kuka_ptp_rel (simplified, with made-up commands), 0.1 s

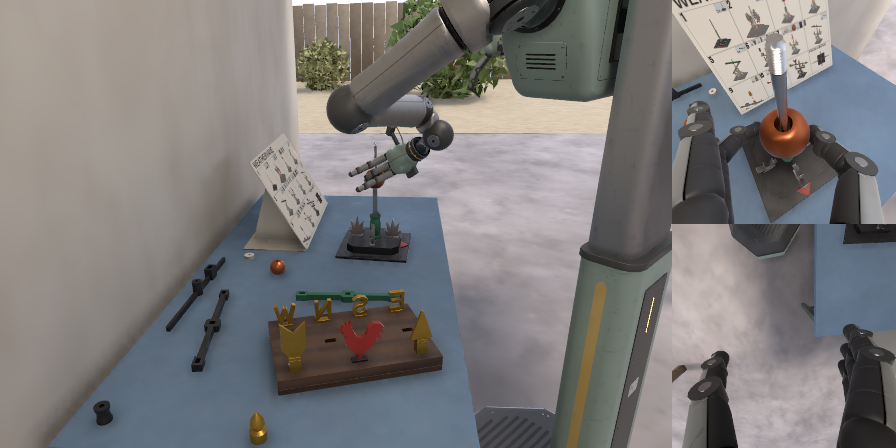R joints 134 61 -130 115 -82 17 97, 460 -372 433, 0 0 -100, 76 65 0, 126, tips 0 -75 145, 23 74 147, 0 74 147, -23 74 147. L joints 52 24 -90 107 -68 -91 -114, 529 76 213, 79 14 -60, 10 -99 -10, 48, tips 0 34 145, 23 -87 141, 0 -32 146, -23 -85 143. Torso joints 882. Base. Camera -440 1050 609, 71 -60 -36, -65 -76 -2

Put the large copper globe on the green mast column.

L: PTP_REL {A1 0.35, A2 -0.12, A3 -0.67, A4 -0.18, A5 0.13, A6 0.17, A7 0.47}
L: GRIP(33.6)
